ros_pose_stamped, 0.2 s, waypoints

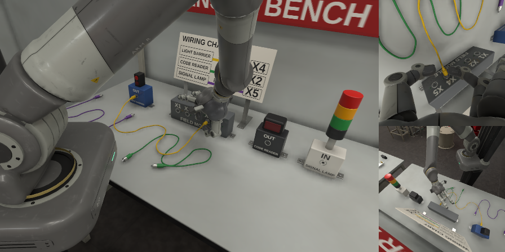R 401 411 78, -23 42 -88, -42 77 48, 26, tips 0 -25 158, 30 125 157, 0 23 160, -30 125 156. Base. Camera 310 -327 568, 5 83 -56, 100 -5 3
pose: {position: {x: 0.4009, y: 0.4111, z: 0.0777}, orientation: {x: 0.241, y: -0.939, z: -0.238, w: 0.064}}
gripper: {position: 0.0255}
thumb: {thumb_x: 0.0000, thumb_y: -0.0254, thumb_z: 0.1578}
index: {index_x: 0.0303, index_y: 0.1246, index_z: 0.1568}
middle: {middle_x: 0.0000, middle_y: 0.0234, middle_z: 0.1596}
ring: {ring_x: -0.0303, ring_y: 0.1252, ring_z: 0.1564}
base: {forward: 0.0000, left: 0.0000, turn_left: 0.000}

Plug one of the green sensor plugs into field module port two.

pose: {position: {x: 0.3686, y: 0.3913, z: 0.0869}, orientation: {x: 0.060, y: -0.991, z: -0.123, w: 0.011}}
gripper: {position: 0.0262}
thumb: {thumb_x: 0.0000, thumb_y: -0.0262, thumb_z: 0.1574}
index: {index_x: 0.0303, index_y: 0.1238, index_z: 0.1575}
middle: {middle_x: 0.0000, middle_y: 0.0232, middle_z: 0.1596}
ring: {ring_x: -0.0303, ring_y: 0.1246, ring_z: 0.1572}
base: {forward: 0.0001, left: 0.0000, turn_left: 0.000}
